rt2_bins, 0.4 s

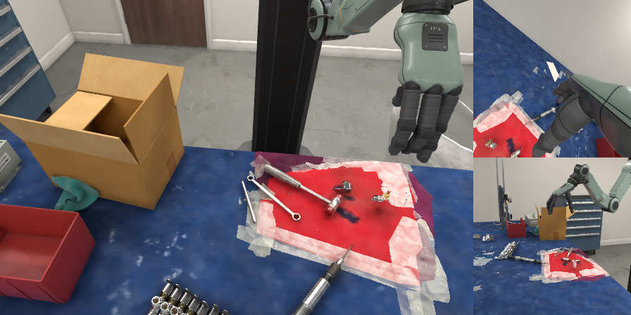R 694 171 343, 0 0 -100, 100 0 0, 111, tips 19 -13 148, 26 125 149, 5 110 149, -16 117 146. Camera 1124 -67 681, -68 -8 -73, -12 99 0

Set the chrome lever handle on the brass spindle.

0 128 128 128 128 128 128 76 128 128 128 125 128 127 130 100 92 130 90 79
